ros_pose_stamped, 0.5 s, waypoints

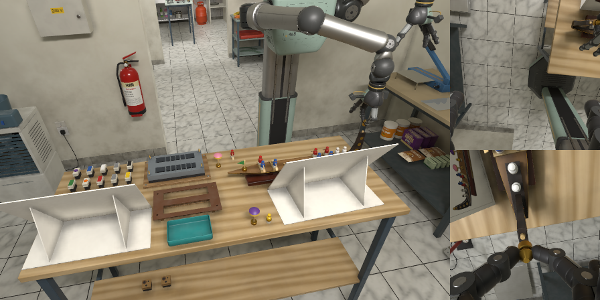R 532 140 234, -4 1 -100, -99 11 4, 10, tips 0 -14 144, 23 86 142, 0 14 146, -23 78 145. L 418 344 496, 0 0 -100, 0 -100 0, 126, tips 0 76 145, 23 -102 129, 0 -74 147, -23 -102 129. Base. Camera 1442 -633 850, -80 15 -58, 20 98 -3
right_pose: {position: {x: 0.5322, y: 0.1401, z: 0.2340}, orientation: {x: 0.665, y: -0.746, z: -0.017, w: 0.014}}
right_gripper: {position: 0.0097}
right_thumb: {thumb_x: 0.0000, thumb_y: -0.0137, thumb_z: 0.1440}
right_index: {index_x: 0.0230, index_y: 0.0865, index_z: 0.1416}
right_middle: {middle_x: 0.0000, middle_y: 0.0137, middle_z: 0.1457}
right_ring: {ring_x: -0.0230, ring_y: 0.0783, ring_z: 0.1448}
left_pose: {position: {x: 0.4183, y: 0.3435, z: 0.4959}, orientation: {x: 1.000, y: 0.000, z: -0.001, w: 0.001}}
left_gripper: {position: 0.1261}
left_thumb: {thumb_x: 0.0000, thumb_y: 0.0755, thumb_z: 0.1450}
left_index: {index_x: 0.0230, index_y: -0.1024, index_z: 0.1292}
left_middle: {middle_x: 0.0000, middle_y: -0.0741, middle_z: 0.1465}
left_ring: {ring_x: -0.0230, ring_y: -0.1024, ring_z: 0.1292}
base: {forward: 0.0000, left: 0.0000, turn_left: 0.000}

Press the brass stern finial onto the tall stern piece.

right_pose: {position: {x: 0.5342, y: 0.1402, z: 0.2249}, orientation: {x: 0.665, y: -0.746, z: -0.022, w: 0.011}}
right_gripper: {position: 0.0000}
right_thumb: {thumb_x: 0.0000, thumb_y: 0.0038, thumb_z: 0.1363}
right_index: {index_x: 0.0230, index_y: 0.0867, index_z: 0.1415}
right_middle: {middle_x: 0.0000, middle_y: -0.0125, middle_z: 0.1316}
right_ring: {ring_x: -0.0230, ring_y: 0.0784, ring_z: 0.1447}
left_pose: {position: {x: 0.4182, y: 0.3437, z: 0.4960}, orientation: {x: 1.000, y: 0.000, z: -0.001, w: 0.000}}
left_thumb: {thumb_x: 0.0000, thumb_y: 0.0757, thumb_z: 0.1449}
left_index: {index_x: 0.0230, index_y: -0.1031, index_z: 0.1287}
left_ring: {ring_x: -0.0230, ring_y: -0.1031, ring_z: 0.1287}
base: {forward: 0.0000, left: -0.0001, turn_left: 0.000}
